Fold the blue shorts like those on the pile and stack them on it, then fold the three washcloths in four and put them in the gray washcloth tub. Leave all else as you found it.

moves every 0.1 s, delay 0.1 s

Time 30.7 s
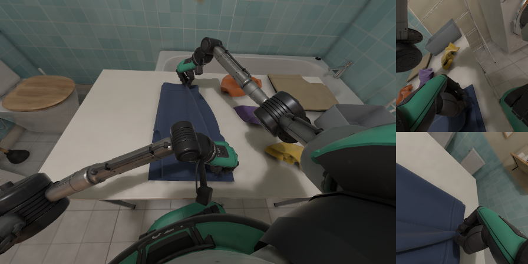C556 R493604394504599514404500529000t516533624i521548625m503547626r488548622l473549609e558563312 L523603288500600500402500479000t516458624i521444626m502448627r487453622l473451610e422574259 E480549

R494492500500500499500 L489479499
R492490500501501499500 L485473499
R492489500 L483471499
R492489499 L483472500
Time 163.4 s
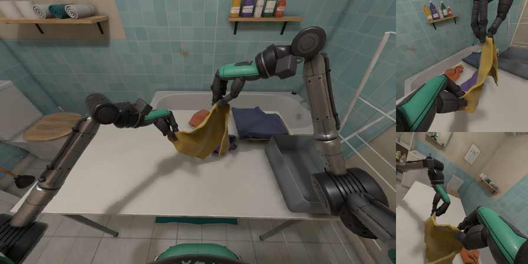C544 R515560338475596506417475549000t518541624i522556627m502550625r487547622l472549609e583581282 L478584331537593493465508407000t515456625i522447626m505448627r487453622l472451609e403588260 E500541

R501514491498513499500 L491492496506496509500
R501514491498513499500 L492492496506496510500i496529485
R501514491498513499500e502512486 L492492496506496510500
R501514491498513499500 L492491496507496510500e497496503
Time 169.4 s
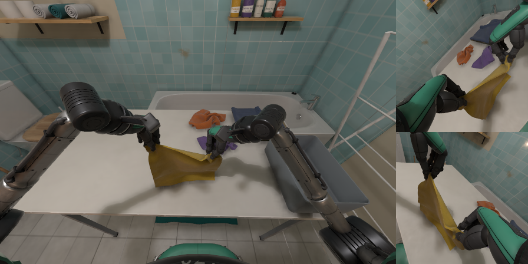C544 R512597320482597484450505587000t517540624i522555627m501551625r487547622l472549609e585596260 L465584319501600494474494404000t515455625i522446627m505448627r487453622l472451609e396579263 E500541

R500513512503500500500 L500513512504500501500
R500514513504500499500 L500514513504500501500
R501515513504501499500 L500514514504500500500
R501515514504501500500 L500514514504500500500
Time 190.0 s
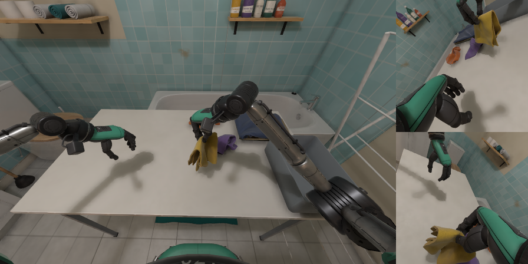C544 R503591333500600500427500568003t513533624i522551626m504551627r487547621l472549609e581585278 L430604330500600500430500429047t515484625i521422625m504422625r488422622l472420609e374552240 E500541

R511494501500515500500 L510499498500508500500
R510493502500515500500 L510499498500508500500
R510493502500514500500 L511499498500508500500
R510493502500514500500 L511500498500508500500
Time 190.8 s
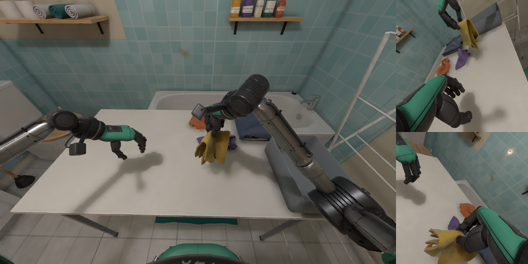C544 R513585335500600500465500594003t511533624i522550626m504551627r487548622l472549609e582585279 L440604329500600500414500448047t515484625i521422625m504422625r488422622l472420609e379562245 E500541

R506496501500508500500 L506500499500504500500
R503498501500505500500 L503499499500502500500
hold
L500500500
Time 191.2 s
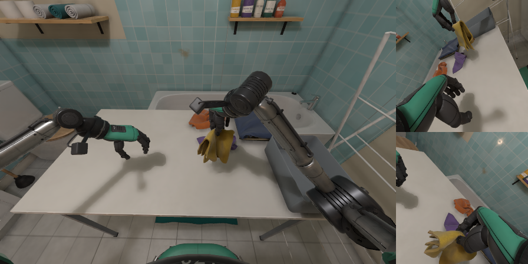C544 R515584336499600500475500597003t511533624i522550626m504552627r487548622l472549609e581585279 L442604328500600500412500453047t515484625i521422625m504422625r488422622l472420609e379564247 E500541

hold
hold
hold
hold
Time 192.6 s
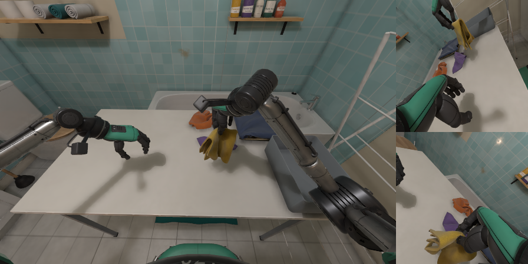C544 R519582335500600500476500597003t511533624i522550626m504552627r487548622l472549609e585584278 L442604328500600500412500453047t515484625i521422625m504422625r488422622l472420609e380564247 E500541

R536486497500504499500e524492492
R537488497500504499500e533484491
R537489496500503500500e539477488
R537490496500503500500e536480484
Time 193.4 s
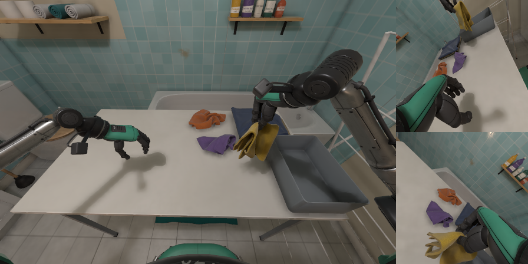C544 R551573333500600500487500599002t510533624i522550626m504552627r487548622l472549609e609574264 L442604328500600500412500453047t515484625i521422625m504422625r488422622l472420609e379564247 E500541

R540497497
R540497496499502500500
R540497496499503500500
R540498496500503500500
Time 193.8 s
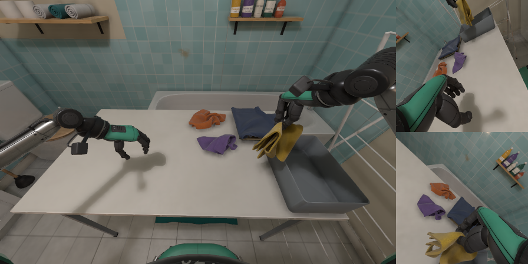C544 R566572332500600500490500599002t510533624i522550625m504552627r487548622l472549609e615571255 L442604328500600500412500453047t515484625i521422625m504422625r488422622l472420609e379564247 E500541

R539498495500503499500
R538498494500503499500
R537499493
R536500492499502500500
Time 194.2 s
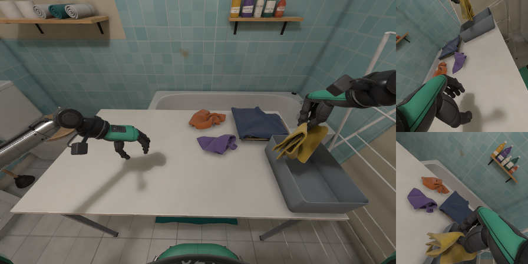C544 R583571330500600500494500600002t510533624i522550625m504552627r487548622l472549609e618571245 L442604328500600500412500453047t515484625i521422625m504422625r488422622l472420609e379564247 E500541

R535502490499503500500
R534505487
R534511485500502499500
R533517483500503499500
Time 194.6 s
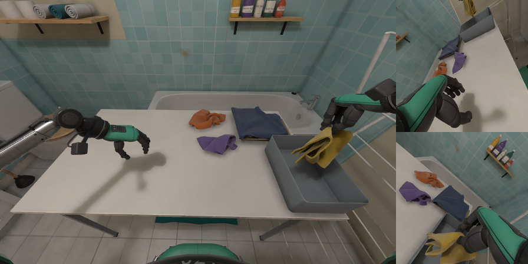C544 R598572326500600500497500600002t510533624i522549625m504552627r487548622l472549609e617576238 L442604328500600500412500453047t515484625i521422625m504422625r488422622l472420609e379564247 E500541

R526523482
R517526482499502500500
R509528484
R503530485
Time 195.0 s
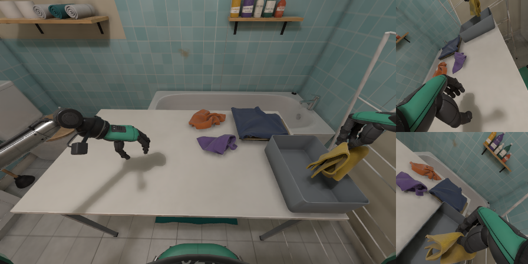C544 R610583317500600500500500600002t509533624i522549625m504552627r487548622l472549609e609586226 L442604328500600500412500453047t515484625i521422625m504422625r488422622l472420609e379564247 E500541

R501534487
R500537488
R500532491
R499524494
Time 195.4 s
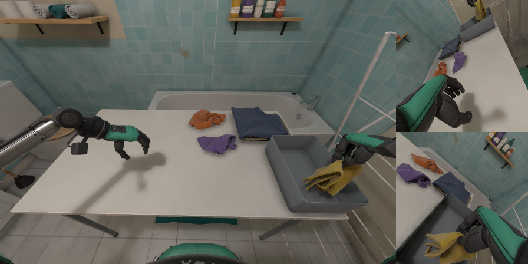C544 R610596312500600500500500600002t509533624i522549625m504552627r487548622l472549609e602591218 L442604328500600500412500453047t515484625i521422625m504422625r488422622l472420609e380564247 E500541

R499513497
hold
hold
hold
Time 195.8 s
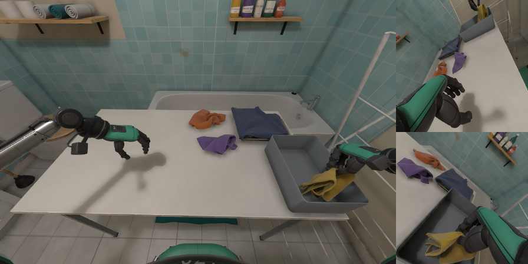C544 R610602311500600500500500600002t509533624i522549625m504552627r487548622l472549609e599593214 L442604328500600500412500453047t515484625i521422625m504422625r488422622l472420609e379564247 E500541

hold
hold
hold
hold
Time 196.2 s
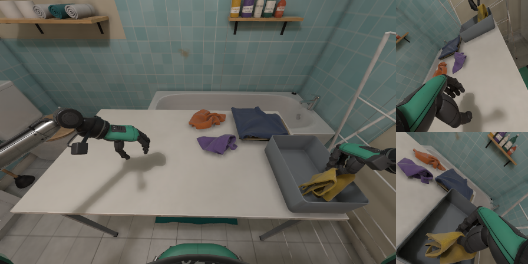C544 R610602311500600500500500600002t509533624i522549625m504552627r487548622l472549609e599592214 L442604328500600500412500453047t515484625i521422625m504422625r488422622l472420609e379564247 E500541

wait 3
R500503500
R499508500
R499513501
R499515502
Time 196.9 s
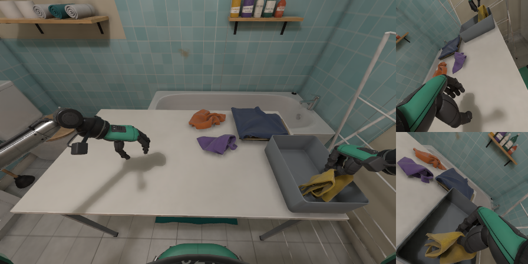C544 R610605311500600499500501600002t509533624i522549625m504552627r487548622l472549609e598593213 L442604328500600500412500453047t515484625i521422625m504422625r488422622l472420609e379564247 E500541

R499515504
R499514508499500500500
R500513512498500500500
R500513514498500500500
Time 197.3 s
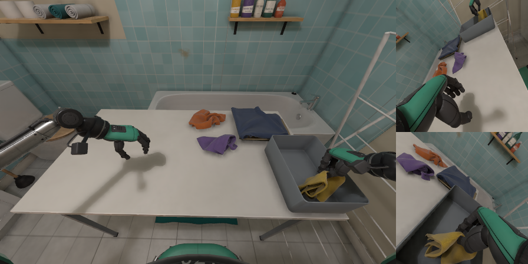C544 R609611313500600498500502600002t509533624i522549625m504552627r487548622l472549609e597594213 L442604328500600500412500453047t515484625i521422625m504422625r488422622l472420609e379564247 E500541

R500513514498500500500
R499512513498500500500
R499511513498500500500
R500511513498500500500
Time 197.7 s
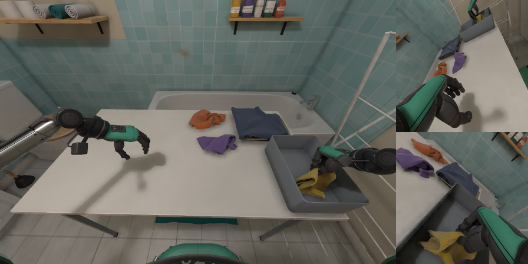C544 R609617319500600495500505600002t509533624i522549625m504552627r487548622l472549609e599594218 L442604328500600500412500453047t515484625i521422625m504422625r488422622l472420609e379564247 E500541

R500512513498500500500
R499512514498500500500
R499512514498500500500
R500511514498500500500
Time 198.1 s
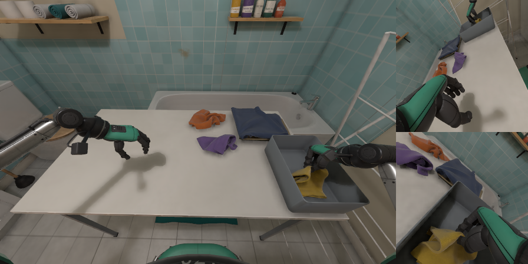C544 R609622325500600491500509600002t509533624i522549625m504552627r487548622l472549609e600593224 L442604328500600500412500453047t515484625i521422625m504422625r488422622l472420609e379564247 E500541

R500511514497500500500
R500511514
R500511514498500499500
R500511513498500499500
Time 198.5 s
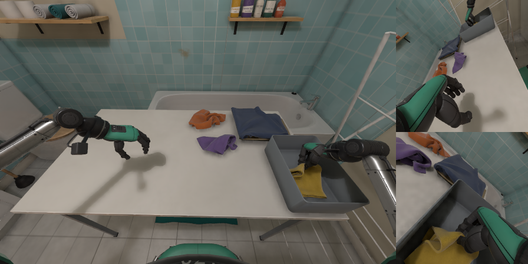C544 R609628331500599487500513599002t509533624i522549625m504551627r487548622l472549609e601593232 L442604328500600500412500453047t515484625i521422625m504422625r488422622l472420609e379564247 E500541

R499511513497500500500
R500511514
R500510515498500500500
R499510514498500500500
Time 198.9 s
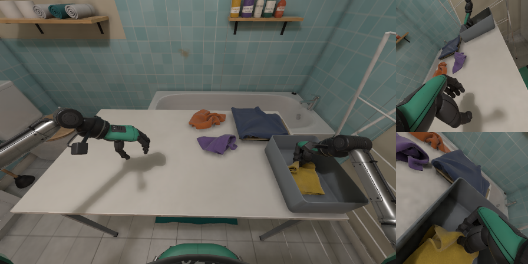C544 R609632336500599484500516599002t509533624i522549625m504551627r487548622l472549609e601593237 L442604328500600500412500453047t515484625i521422625m504422625r488422622l472420609e379564247 E500541

R500508511498500500500i496475486
R500506508
R500503504
hold
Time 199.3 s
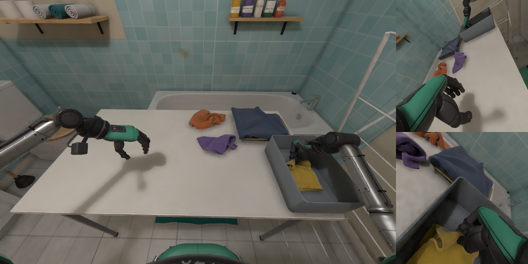C544 R609636340500598481500519598002t509533624i522549625m504551627r487548622l472549609e600593243 L442604328500600500412500453047t515484625i521422625m504422625r488422622l472420609e379564247 E500541

hold
R500499501501500500500t511545476r500499500
R500499503503500500500t509534485i498486493m500492495r500506501l499506501
R500499504505500500500t506508497i499507500m500511500r500514501l498518501
R500499505506500500500t506488500i500521501m500517499r499520500l500525500
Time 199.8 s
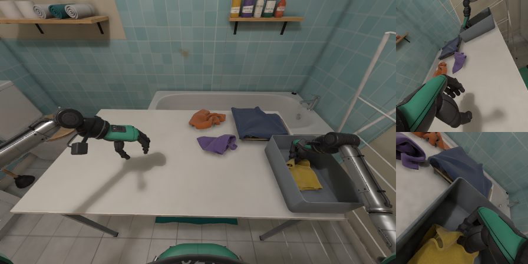C544 R609636341500599483500517599003t509533624i521549625m504552627r487550622l472551610e600593243 L442604328500600500412500453047t515484625i521422625m504422625r488422622l472420609e379564247 E500541

R500499505506501500500t507484500i502523499m501520498r500522500l501518499
R500499505507501500500t505482501i501521498m501516498r501513499l502509499
R500499504506500500500t501492500i501509499m500507499r501506499l501504499
R500499503504500500500t500499500i500501500
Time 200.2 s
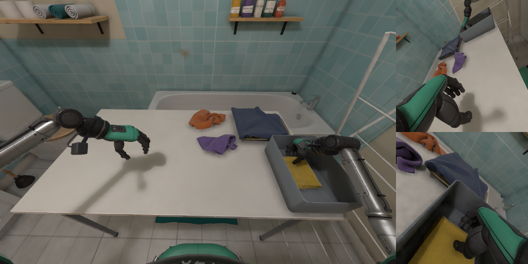C544 R609635344500600492500508600038t516520624i521573625m504573625r487573623l472574610e599594241 L442604328500600500412500453047t515484625i521422625m504422625r488422622l472420609e379564247 E500541

Rt499502500
hold
hold
R499495501501500500500
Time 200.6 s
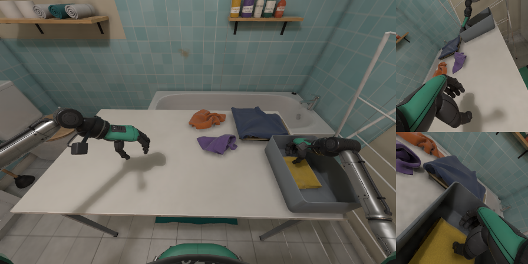C544 R609635345500600496500504600040t515519624i521574625m504575625r487574622l472576609e598595240 L442604328500600500412500453047t515484625i521422625m504422625r488422622l472420609e379564247 E500541

R499490502502500500500
R500484502503499500500
R500480501503499500500
R500477500
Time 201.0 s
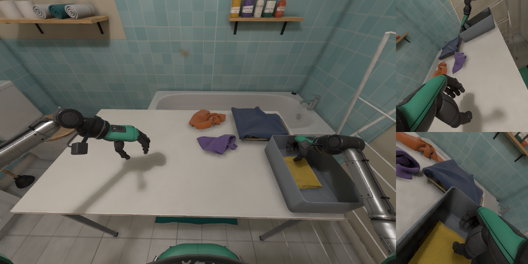C544 R609629346500600500499500600040t515519624i521574625m504575625r487574622l472576609e599594240 L442604328500600500412500453047t515484625i521422625m504422625r488422622l472420609e379564247 E500541

R500477498
R500477497
R500478494
R500478492
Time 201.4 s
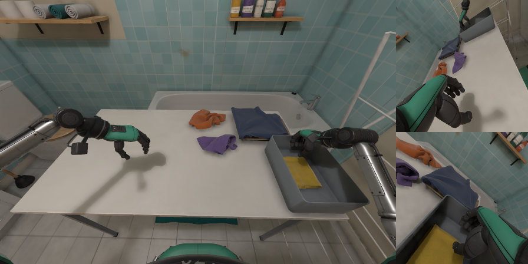C544 R609619344500600500500500600040t515519624i521574625m504575625r487574622l472576609e601592240 L442604328500600500412500453047t515484625i521422625m504422625r488422622l472420609e379564247 E500541

R500479491
R500483491
R500488493
R500494496
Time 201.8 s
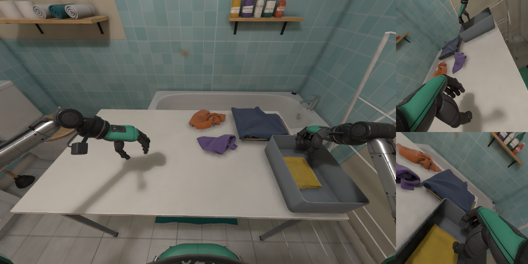C544 R609612341500600500500500600040t515519624i521574625m504575625r487574622l472576609e603591238 L442604328500600500412500453047t515484625i521422625m504422625r488422622l472420609e379564247 E500541

hold
hold
hold
R495490501t500495500i500505500m500505500r500505500l500506500
R489479503500498500500
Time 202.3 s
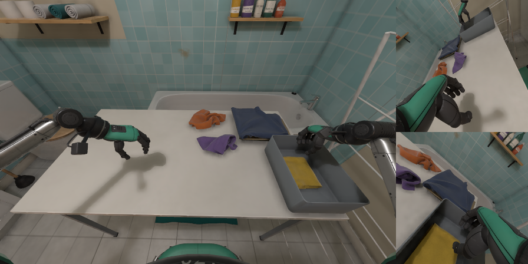C544 R609611340500600500500500600040t515519624i521575625m504575625r487574622l472576609e603591238 L442604328500600500412500453047t515484625i521422625m504422625r488422622l472420609e379564247 E500541

R481473506500497500500l500504500
R474473508500496500500r500502500
R468483509500495500500e496499518
R464494510500494500500
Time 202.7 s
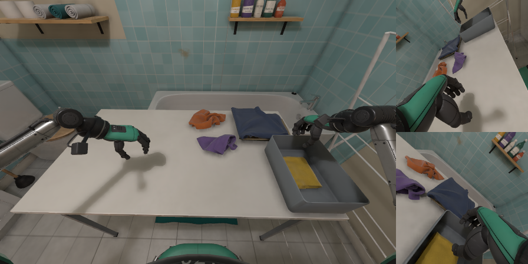C544 R600600343500600500495500600050t515515624i521579625m504579625r487579622l472582609e605589243 L442604328500600500412500453047t515484625i521422625m504422625r488422622l472420609e379564247 E500541

R460500511500493500500
R457500512500493500500
R455500512500493501500
R454501512500493501500
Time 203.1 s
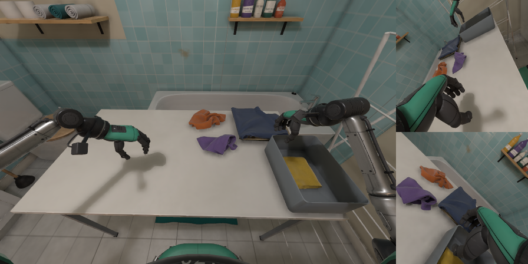C544 R579600349500600500483500599050t515515624i521579625m504580625r487580622l472582609e600590253 L442604328500600500412500453047t515484625i521422625m504422625r488422622l472420609e379564247 E500541

R454502513500493500500
R455502513500493500500
R457503513501492500500
R458505513501491501500
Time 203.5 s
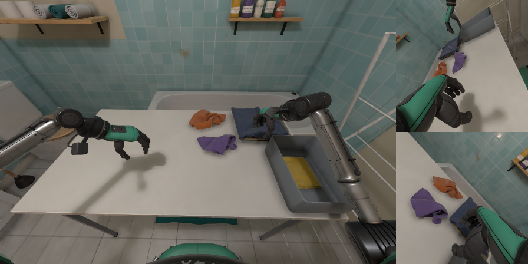C544 R562601353500600499474501597050t515514624i521579625m504580625r487580622l472582609e595591259 L442604328500600500412500453047t515484625i521422625m504422625r488422622l472420609e380564247 E500541

R459508513500491501500
R459512513500492500500
R460514514501492500500
R462515514501491501500
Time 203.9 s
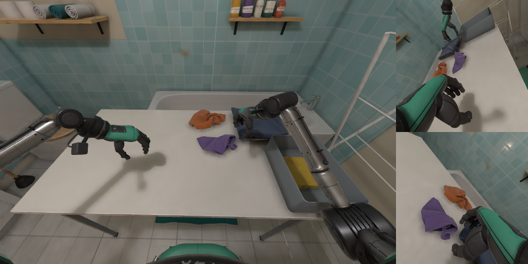C544 R542607360500600499461501592050t515514624i521579625m504580625r487580622l472582609e585591269 L442604328500600500412500453047t515484625i521422625m504422625r488422622l472420609e379564247 E500541

R468514511501493501500
R477510508501495500500
R489505504
R497501501
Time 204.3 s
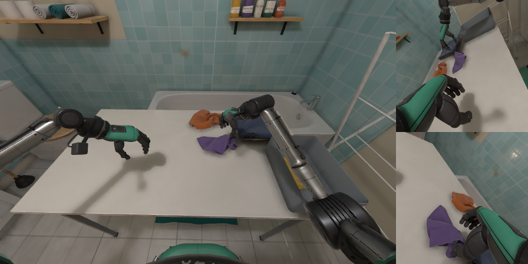C544 R532611363500600500453500588050t515514624i521579625m504580625r487580622l472582609e580591272 L442604328500600500412500453047t515484625i521422625m504422625r488422622l472420609e380564247 E500541

hold
hold
R494501503500498500500
R487504507500495500500
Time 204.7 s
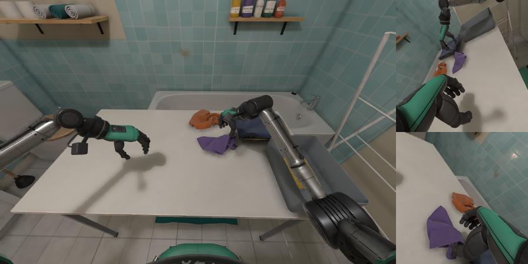C544 R532611364500600500453500588050t515514624i521579625m504580625r487580622l472582609e579591272 L442604328500600500412500453047t515484625i521422625m504422625r488422622l472420609e379564247 E500541

R480507510500492500500
R476509512500490500500
R476512512500489501500
R477514512500489501500
